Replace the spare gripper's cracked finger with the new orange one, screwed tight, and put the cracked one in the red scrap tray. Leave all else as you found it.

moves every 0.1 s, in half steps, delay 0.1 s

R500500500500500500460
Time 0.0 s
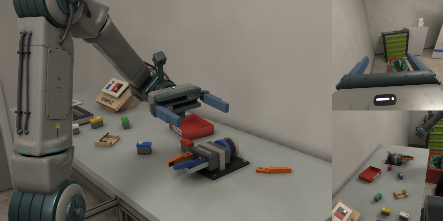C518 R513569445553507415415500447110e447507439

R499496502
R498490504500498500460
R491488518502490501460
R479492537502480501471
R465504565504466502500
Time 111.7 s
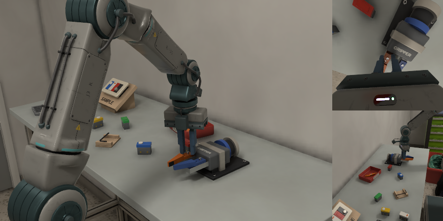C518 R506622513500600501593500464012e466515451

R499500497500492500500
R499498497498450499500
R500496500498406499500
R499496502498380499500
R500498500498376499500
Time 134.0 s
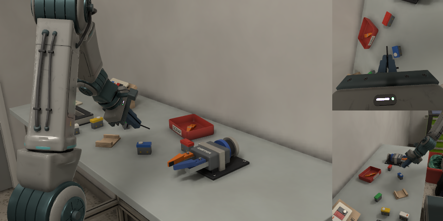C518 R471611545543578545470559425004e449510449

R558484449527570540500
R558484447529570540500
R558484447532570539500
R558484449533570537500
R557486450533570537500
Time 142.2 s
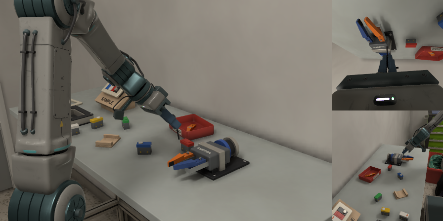C518 R499604520563576515453522586003e445508442

R447508547464428466500
R446508544462430465500
R445510546463430463500
R445512546461430462500
R445512546462432460500
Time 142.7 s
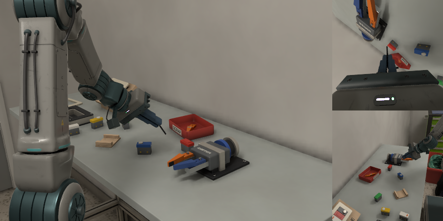C518 R485606532568564535427561530003e442509446

R445512546460432459500
R446512544461434458500
R444512543462434456500
R444512543463436454500
R443512545463436454500
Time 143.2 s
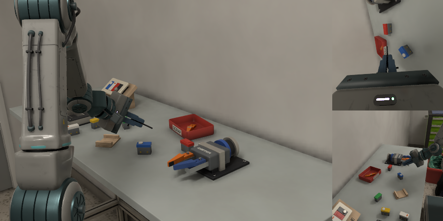C518 R471609544563556554456583465003e440511453

R443514545464436452500
R442514543466436451500
R443516541467436450500
R442516543467436450500
R444516543468438448500
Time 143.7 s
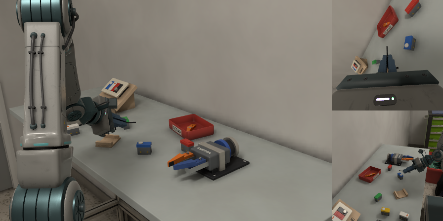C518 R457613555550552569522570432003e438514460

R442516543469438446500
R442518540472438445500
R444520539474440446500
R451524535476444450500
R459524528481452459500
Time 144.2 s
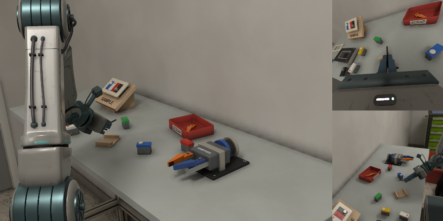C518 R442617566533552578581526448003e435518466

R469524520486464470500
R483520512493480483500
R491516504497490492500
R497508501
R500502500
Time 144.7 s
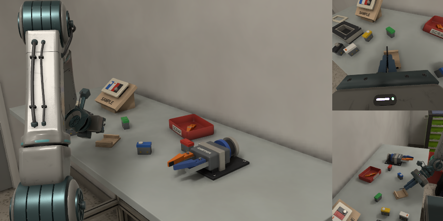C518 R435623571524554580596500472003e433521471

hold
hold
R503508504499500502508
R504516511
R506528519500502500500
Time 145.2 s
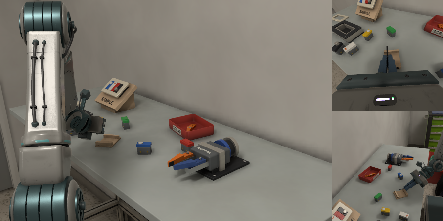C518 R435624571523555580596500472004e434522472

R506534523
R505536521
R506532514
R504522506
R500514500500500500514
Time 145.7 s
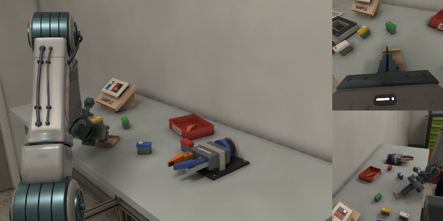C518 R437633576524555580596500471004e435528480

R498506499
hold
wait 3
R500492500
R500480500497500501505
R500470500
